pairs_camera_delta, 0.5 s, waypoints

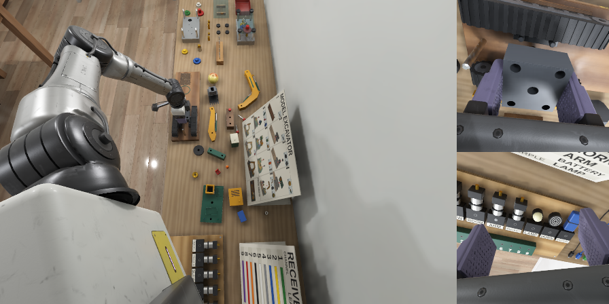R 30 555 565, -1 38 93, 50 80 -32, 94. L -217 -176 971, 0 36 93, -4 -93 36, 57. Base. Head 61 69. Camera 938, 0 -36 -93

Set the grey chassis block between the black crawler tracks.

R: position x=+0 y=+0 z=+0 rotation rx=+0.1 ry=+0.0 rz=+0.0 | L: position x=+0 y=+4 z=+12 grip=-11 | base forward=+0 left=+0 turn_left=+0.0 | head pan=-0.1 tilt=+0.0
